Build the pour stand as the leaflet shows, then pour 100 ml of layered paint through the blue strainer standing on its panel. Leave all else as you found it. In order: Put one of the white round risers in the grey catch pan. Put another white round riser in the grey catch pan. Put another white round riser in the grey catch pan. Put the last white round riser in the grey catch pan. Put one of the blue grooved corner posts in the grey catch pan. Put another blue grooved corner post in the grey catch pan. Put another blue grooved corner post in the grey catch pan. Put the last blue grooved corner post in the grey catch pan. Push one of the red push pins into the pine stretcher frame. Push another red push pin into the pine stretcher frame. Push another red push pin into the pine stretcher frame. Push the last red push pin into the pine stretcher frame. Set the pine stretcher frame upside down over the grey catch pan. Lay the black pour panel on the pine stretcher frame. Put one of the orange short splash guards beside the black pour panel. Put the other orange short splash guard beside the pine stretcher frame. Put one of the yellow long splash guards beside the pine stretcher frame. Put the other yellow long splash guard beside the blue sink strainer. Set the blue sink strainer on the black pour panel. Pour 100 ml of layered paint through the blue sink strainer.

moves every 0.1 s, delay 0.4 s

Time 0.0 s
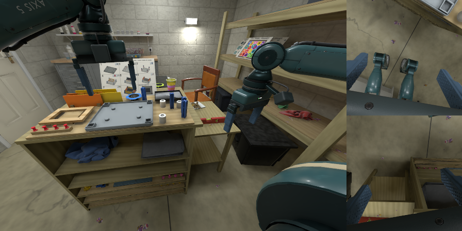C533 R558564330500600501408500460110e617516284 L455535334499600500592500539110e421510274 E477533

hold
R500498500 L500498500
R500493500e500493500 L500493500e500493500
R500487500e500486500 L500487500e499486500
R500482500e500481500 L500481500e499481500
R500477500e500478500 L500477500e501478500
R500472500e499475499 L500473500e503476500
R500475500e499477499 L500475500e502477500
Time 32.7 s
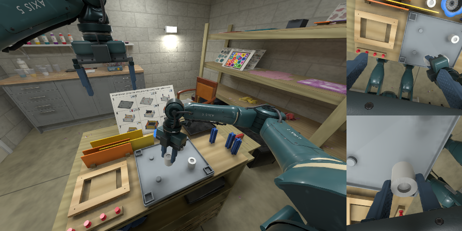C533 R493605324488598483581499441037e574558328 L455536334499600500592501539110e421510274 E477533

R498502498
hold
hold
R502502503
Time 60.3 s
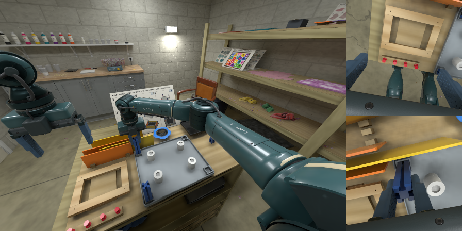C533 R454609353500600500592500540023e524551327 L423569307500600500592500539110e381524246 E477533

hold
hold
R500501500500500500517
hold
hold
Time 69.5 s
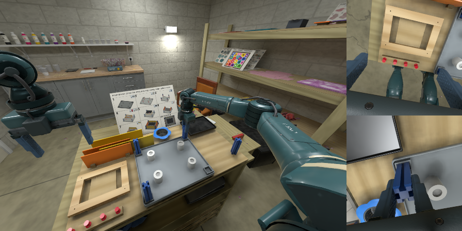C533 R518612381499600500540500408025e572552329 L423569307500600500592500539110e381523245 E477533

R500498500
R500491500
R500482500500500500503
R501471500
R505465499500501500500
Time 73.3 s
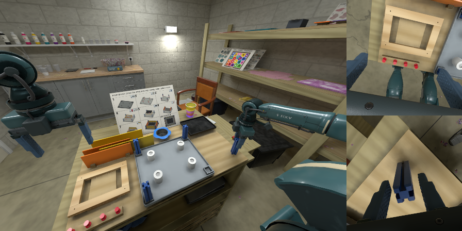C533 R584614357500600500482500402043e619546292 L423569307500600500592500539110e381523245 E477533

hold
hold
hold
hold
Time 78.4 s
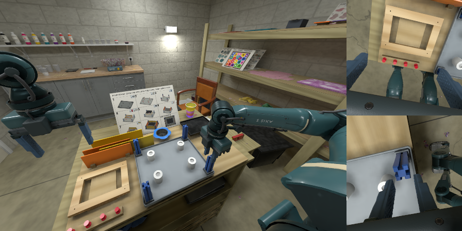C533 R536602327499600501541501409030e609547306 L423569307499600500592500539110e381523245 E477533

R453498479499492501500 L492499497500488500460
R453498479500492501500 L482501492500483500500
R453498479500492501500 L470500487500482500500
R452498479500492500500e442495512 L459500482500485499460
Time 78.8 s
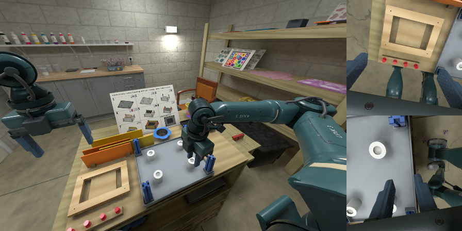C533 R517597318500600501552501414030e591546321 L423568307499600500591500541110e381523245 E477533

R452499478500492500500 L457500481500486499460
R453499479500492501500 L464500484500483500460
R454502480500492501500 L478500491500478500460
R456506481500493501500 L496500499500476500460
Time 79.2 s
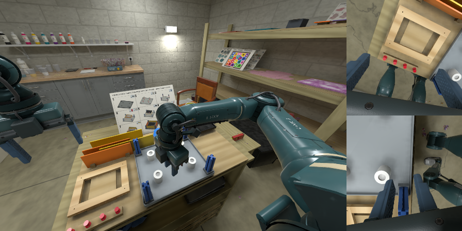C533 R496596308500600500562500421030e567546330 L415568304499600500580501560099e378524239 E477533

R460516482500494501500 L515500507499477501467
R464526484500494501500 L533500514499482501500e510489523
R468533486500494500500 L538500516500484500500e512488525
R469536486500494501500 L532500514500482500500
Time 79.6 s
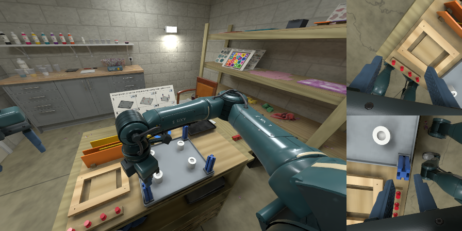C533 R475596299500600500571500430030e542545332 L400568297500600500561499580063e373527228 E477533

R473532488500496501500 L518500508500482500500
R481523492500497501500 L507500503500484499500
R490514496 L501500500501489499500
R496506499 L499500500
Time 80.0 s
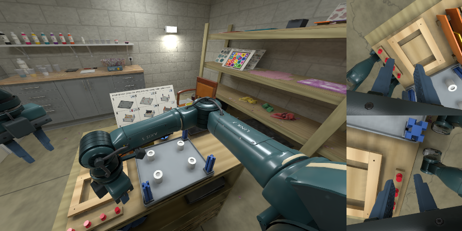C533 R458606291500600500577500437030e524550327 L411569302500600500534500594030e376523236 E477533

hold
hold
hold
R503504502
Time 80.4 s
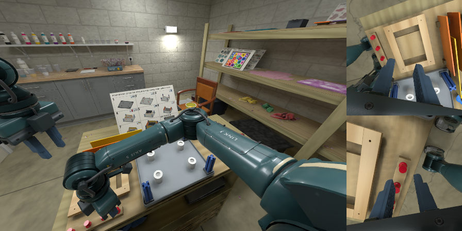C533 R450617288500600500580500440030e516556322 L416569304500600500511500599030e378522239 E477533

R505510504
R505516505
R504519505
R503517503
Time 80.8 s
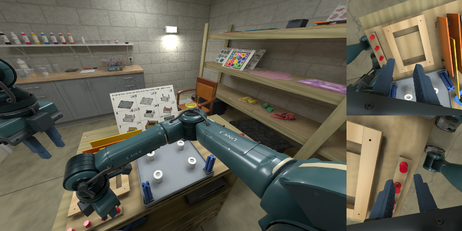C533 R449618288499600500580501440030e516556322 L416569304500600501511499599030e378522239 E477533

R501512501
R500506500
hold
hold
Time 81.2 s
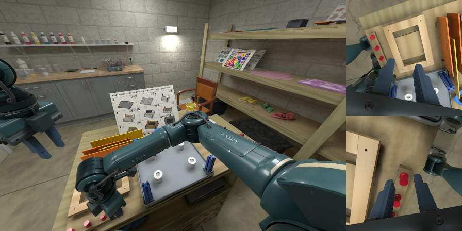C533 R452625290499600500580501440030e518559323 L416569304500600501511499599030e378522239 E477533

R500500500500499500470
hold
hold
hold
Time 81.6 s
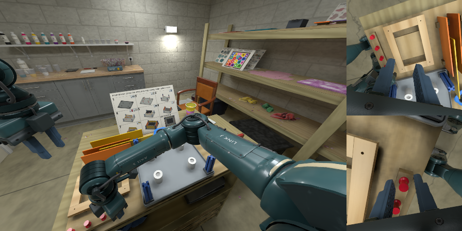C533 R452627290499600500580501440030e518561323 L416569304500600501511499599030e378522239 E477533

hold
hold
hold
hold
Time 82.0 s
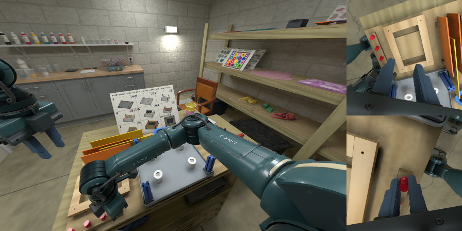C533 R452627290499600500581501441013e518561323 L416569304500600501511499599030e378522239 E477533

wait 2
R500496500
R500490501
R500483503
R499480507
R498485519
R500491531
R507496538
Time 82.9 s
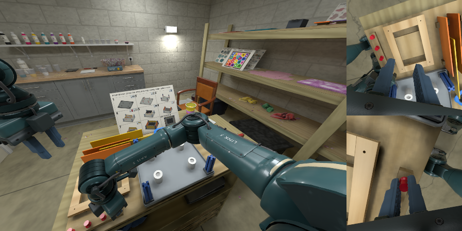C533 R452625290499600500581501441013e518560323 L416569304500600501511499599030e378522239 E477533

R513498541 L501501499
R508499543 L501507495
R498500542 L500516491
R483500536 L500530484
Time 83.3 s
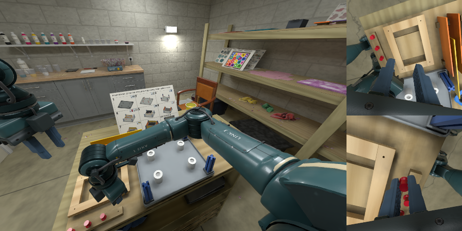C533 R451618298499600500581501441013e521556325 L416569304500600501511499599030e378522239 E477533

R471500529 L501541477
R466500526 L501546474e490517482
R469500524501501500500 L501547473e492516483
R479500521 L501547473499500500500
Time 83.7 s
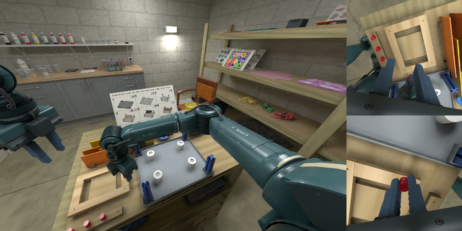C533 R454618316499600500581500441013e528555328 L416572302500600501511499599030e377524238 E477533

R488500517501500500500 L501547473
R495500510 L502547473
L502544475500499501500
L501533481
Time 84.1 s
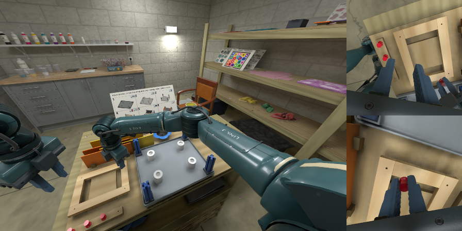C533 R441618329500600499580500441013e515555323 L417591291500600501511499599030e373531230 E477533

L500522487500500500500
L500512493
hold
hold
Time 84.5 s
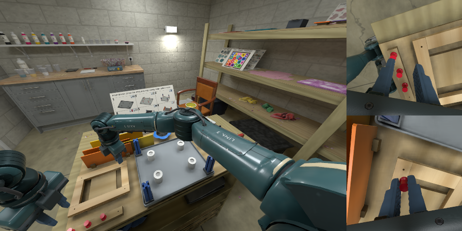C533 R438618333500600500581500441013e512555320 L418612280500600500511500599030e370540224 E477533

hold
L503504500
L506510499
L508516498
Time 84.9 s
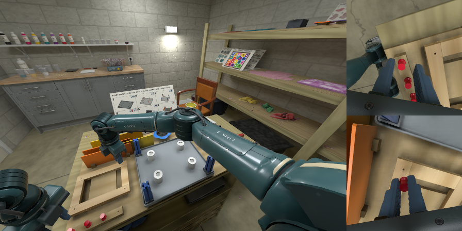C533 R438618333500600500580500441013e512555320 L418618276500600500511500599030e370543222 E477533

L507519498e502505510
L504517499
L501512500
L500506500
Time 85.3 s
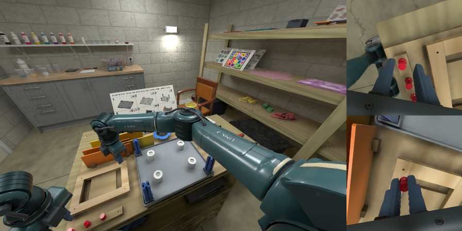C533 R438618333500600500580500441013e512555320 L420621276500600500511500599030e370544223 E477533

L500502500
hold
L500500500500500500470
hold
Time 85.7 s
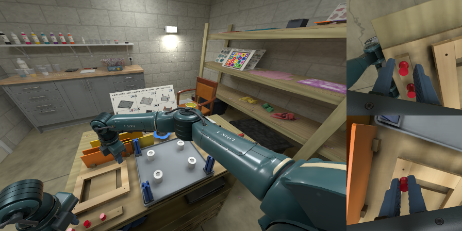C533 R438618333500600500580500441013e512555320 L421627275500600500511500599030e370546226 E477533

hold
hold
hold
hold
hold
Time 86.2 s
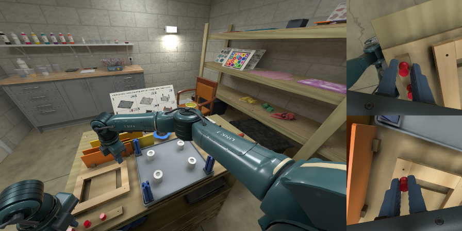C533 R438618333500600500580500441013e512555320 L421627275500600500511500599017e370546226 E477533

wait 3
L500495500
L500488501
L497482505
L493479511
L485485522
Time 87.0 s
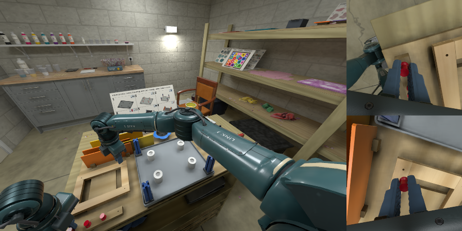C533 R438618333500600500580500441013e512555320 L421627275500600500511500599012e370546226 E477533

L478492532
L480497530
L485498522501500500500e502496508
L492499511
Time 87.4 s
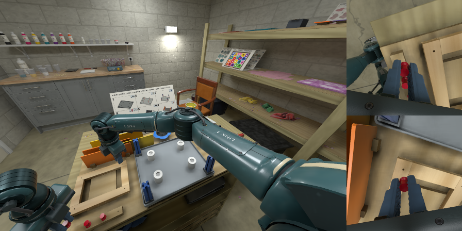C533 R438618333500600500580500441013e512555320 L419619279500600500511500599012e370543225 E477533

L498500504
hold
hold
R502503502 L503504499
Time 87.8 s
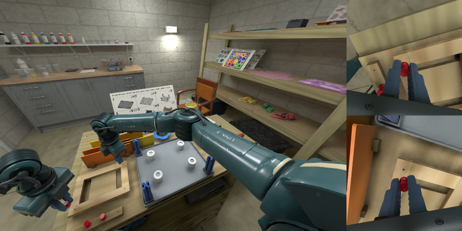C533 R438618333500600500580500441013e512555320 L411619290500600500511500599012e371543229 E477533

R503507504 L506508498
R503509505 L506510497
R502509503 L505510497
R501508501 L503508499
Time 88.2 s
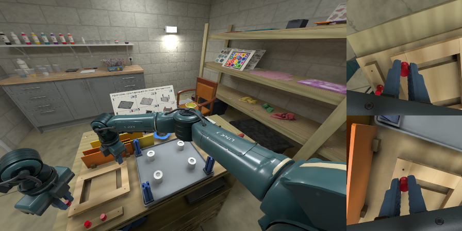C533 R438618333500600500580500441013e512555320 L411619290500600501511499599012e371543230 E477533

R500507500 L501506500
R500505500 L499505500
R500504500 L499505500
hold
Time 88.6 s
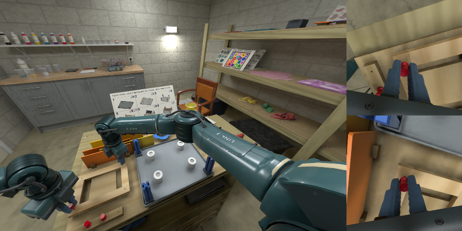C533 R439622335500600500580500441013e512557320 L414623289500600500511500599012e372544231 E477533

hold
hold
R500506500 L499506500
R500509500 L499510500
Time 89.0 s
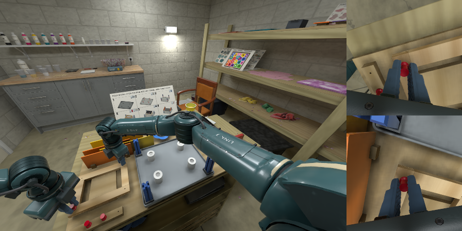C533 R439624335500600500580501441013e512558320 L414625290500600501511499599012e372545232 E477533

R500512500 L499513500
R500515500 L499515500
hold
R500509500 L499509499
R500505500 L499505499
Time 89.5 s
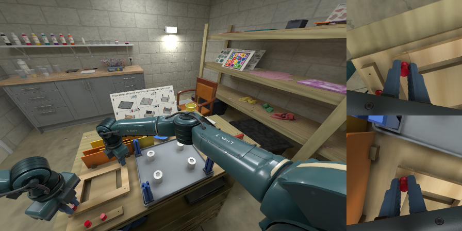C533 R439625336499600501580501441013e511558320 L413626290500600501511499599012e371546232 E477533

R500501500 L499501499
R500500500 L499500499
hold
hold
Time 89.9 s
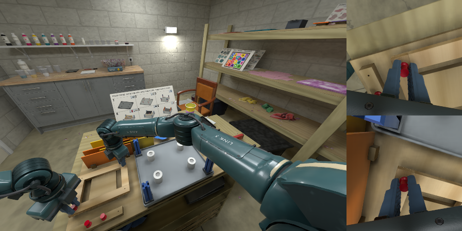C533 R439626336499600501580501441013e511559320 L413627290500600501511499599012e371546232 E477533

hold
R500500500500500500517 L500500500499500500517
hold
hold
L500500500
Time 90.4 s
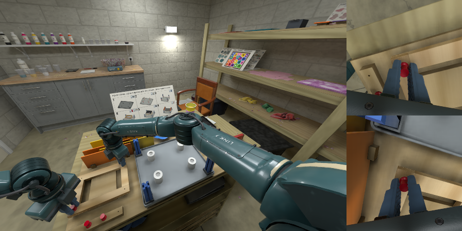C533 R439625335500600500580500441013e512559320 L414626289500600501511499599012e372546231 E477533

hold
R500499500
R500497500 L500499500
R500490500500499500500 L500494500
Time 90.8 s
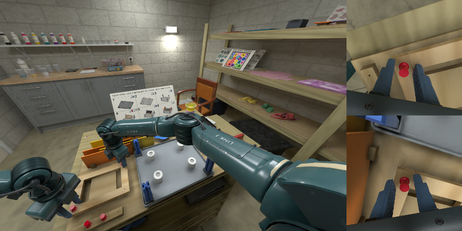C533 R439625335500600500580500441030e512559320 L414626289500600500511500599029e372546232 E477533

R500482499500498500500 L501488499
R499476494500491500500 L506483496
R498475487500483500500 L513482492
R497477483500475500500 L524488485e501494502
R496482481500471500500 L531496481e503496508
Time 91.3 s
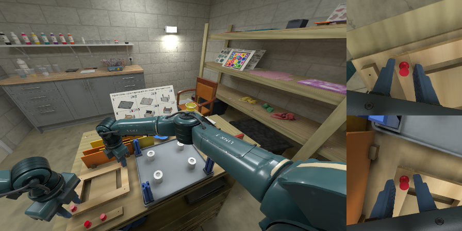C533 R439623335500600500581500441030e512558320 L414625289500600500511500599029e372546231 E477533

R496487483500476500500 L527500484
R498491488500483499500 L518501489500500500500
R499496494500491499500 L509502494
hold
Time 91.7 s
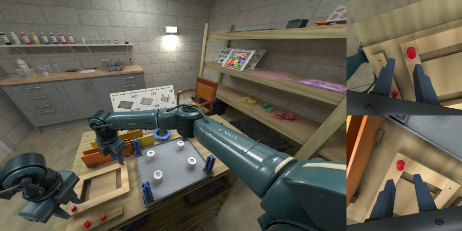C533 R439612330499600500593501462030e513552322 L420618286500600500511500599029e372542231 E477533

hold
L500500500
L501501500
L503505499
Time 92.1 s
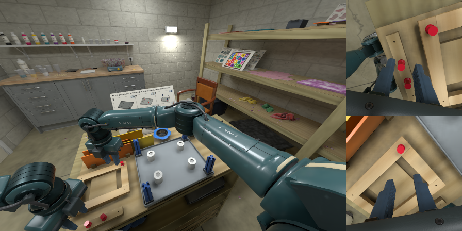C533 R437609325500600500599500489030e512550321 L428619280500600500511500599029e373543234 E477533

L506510499
L507515499
L507519499
L504517499
L501512499
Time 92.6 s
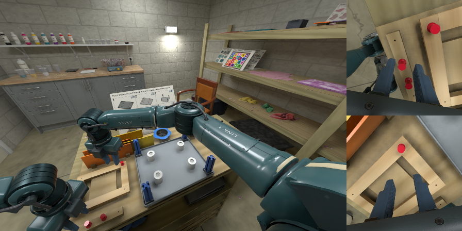C533 R437609325500600500599500489030e512550321 L429620280500600500511500599029e373543234 E477533

L500507500
L500502500
hold
L500500500500500500470
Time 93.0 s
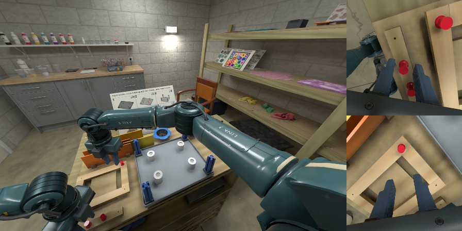C533 R437609325500600500599500489030e512550321 L432627280500600500511500599029e374547237 E477533

hold
hold
hold
hold
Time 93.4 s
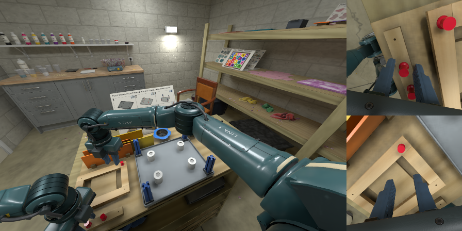C533 R437609325500600500599500489030e512550321 L432628280500600500511500599029e374548238 E477533

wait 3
L500495500
L500489500
L499481500
L497475500
